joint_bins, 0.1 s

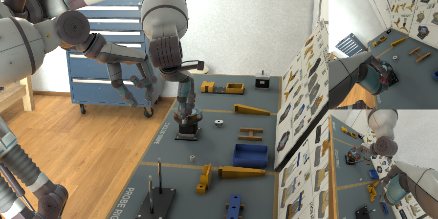R joints 85 85 -48 130 77 -52 3, 619 -333 254, 32 -7 -95, 73 65 19, 10, tips 21 36 153, 24 79 155, 9 55 93. L joints 135 3 -118 89 101 -100 167, 682 -66 112, 1 0 -100, -4 -100 0, 16, tips 21 -38 154, 34 -73 154, 9 -75 154. Torso joints 442. Base. Camera 950 -1467 691, -21 90 -37, 98 22 -4

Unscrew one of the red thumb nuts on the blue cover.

128 128 128 128 128 128 128 23 128 128 128 128 128 128 128 128 128 128 128 128 128 128 128 128 4 128 134 130 129 126 130 128 126 130 128 128 128 128
